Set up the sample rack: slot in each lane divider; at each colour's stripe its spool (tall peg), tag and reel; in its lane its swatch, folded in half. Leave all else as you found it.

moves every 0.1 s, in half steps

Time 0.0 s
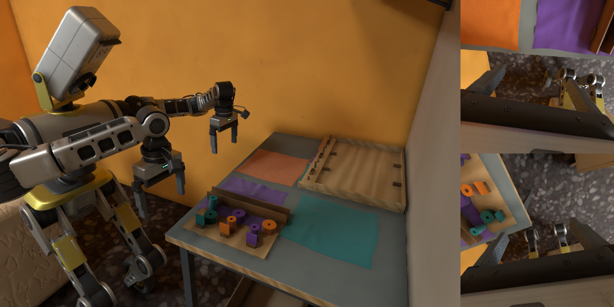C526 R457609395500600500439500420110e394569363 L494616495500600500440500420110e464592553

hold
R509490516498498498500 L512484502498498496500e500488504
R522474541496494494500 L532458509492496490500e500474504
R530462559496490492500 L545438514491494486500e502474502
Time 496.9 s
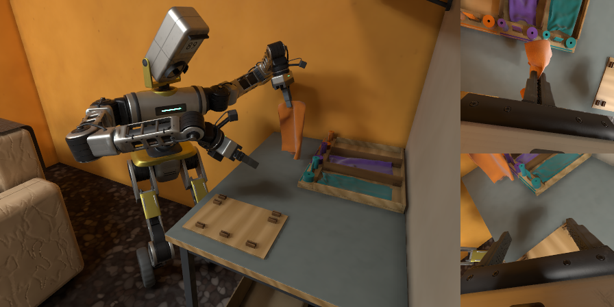C526 R511601441564564542555500416099e405578421 L560584522529594484453500412003e538566595

hold
hold
hold
hold
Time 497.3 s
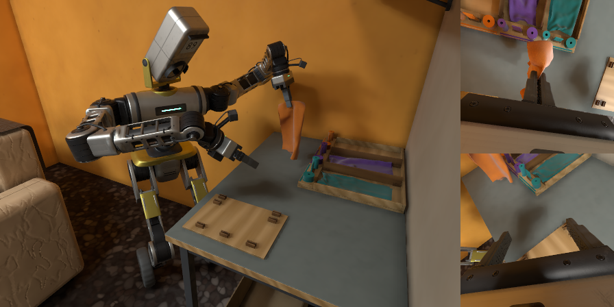C526 R511601441564564542555500416099e405578421 L560584522529594484453500412003e538566595

hold
hold
hold
hold
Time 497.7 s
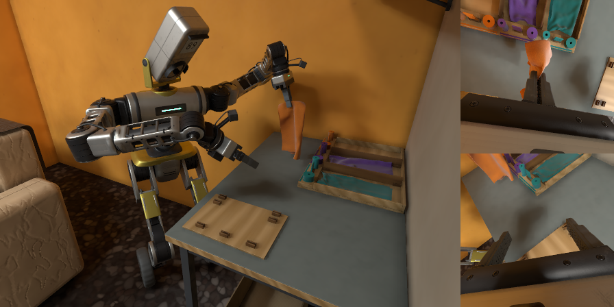C526 R511601441564564542555500416099e405578421 L560584522529594484453500412003e538566595

hold
hold
hold
hold
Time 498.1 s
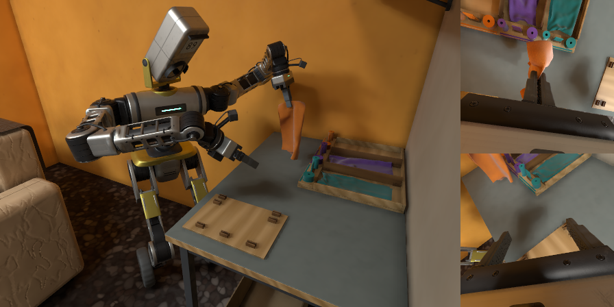C526 R511601441564564542555500416099e405578421 L560584522529594484453500412003e538566595

L496508502498490504500e488486508
L494514504496478506500e477474515
L494518506494470508500e477478513
L494520506494470510500
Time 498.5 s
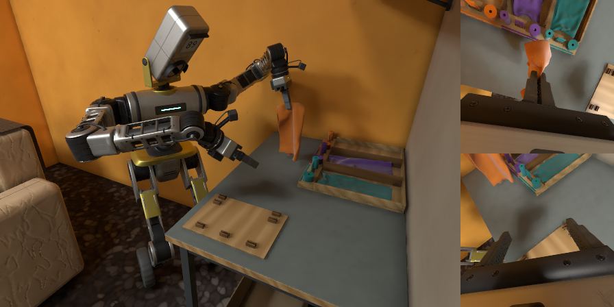C526 R511601441564564542555500416099e405578421 L559587523528595485465496406003e535562597

L496520506494472510500
L496520504494472508500
L492522498500480508500
L490522490504488506500
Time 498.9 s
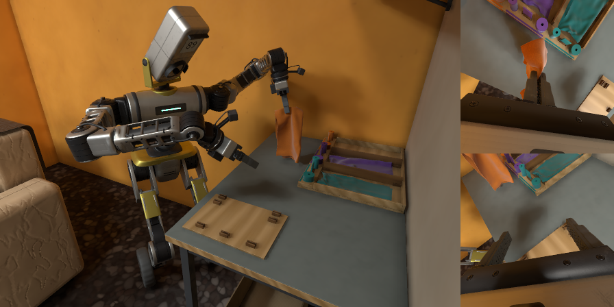C526 R511601441564564542555500416099e405578421 L557591524524596487484491402003e533561598

L489522484506494506500
L489524482508496506500
L487524475508498506500
L485524471508502504500
